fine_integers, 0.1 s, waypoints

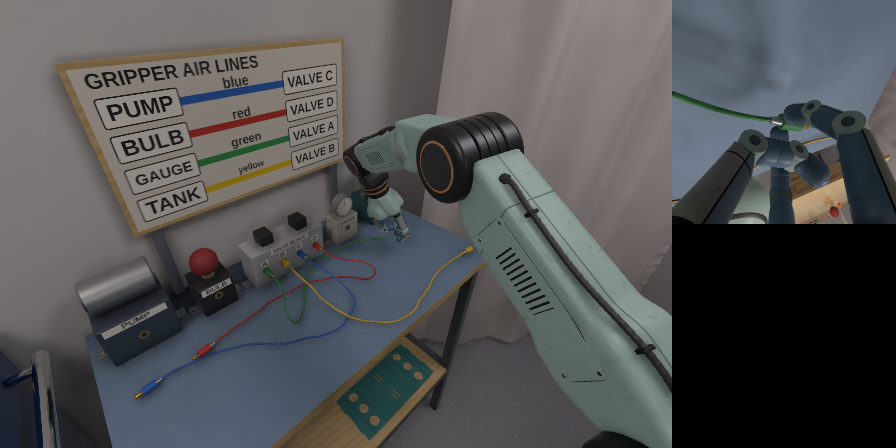R 443 -392 48, -31 -24 -92, -71 -59 39, 19, tips 0 28 101, 12 2 142, -12 2 142. Base. Camera 142 269 564, 51 -66 -55, -80 -60 -3
44286,-39177,4834,25054,-11815,-2531,1880,0,2823,10083,1201,163,14245,-1174,159,14165,0,0,0

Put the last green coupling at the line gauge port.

44464,-39012,5733,25449,-10794,-2326,419,0,2830,10074,-631,21,13226,613,-58,13112,8,16,-1
